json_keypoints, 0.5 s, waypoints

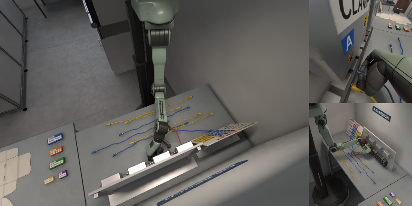R 589 -206 912, 43 21 -88, 3 -98 -21, 0, tips 20 45 127, 24 70 131, 8 54 75, -14 52 67. Base. Camera 731 -271 1968, -46 16 -87, 36 93 -1
{"arm": {"points": [537.6, -230.8, 1017.2, 588.5, -196.3, 913.6, 589.2, -215.8, 909.4], "thumb": [20.4, 44.8, 127.4], "index": [24.2, 69.5, 131.4], "middle": [8.5, 53.9, 75.1], "ring": [-13.6, 52.3, 66.7]}, "base": [0.0, 0.0, 0.000]}

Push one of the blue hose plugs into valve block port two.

{"arm": {"points": [532.5, -230.7, 1019.0, 584.0, -196.7, 915.6, 584.8, -216.3, 911.5], "thumb": [23.9, 58.0, 119.8], "index": [27.6, 54.3, 121.4], "middle": [8.5, 53.9, 75.2], "ring": [-13.6, 52.7, 65.9]}, "base": [0.1, 0.0, 0.000]}
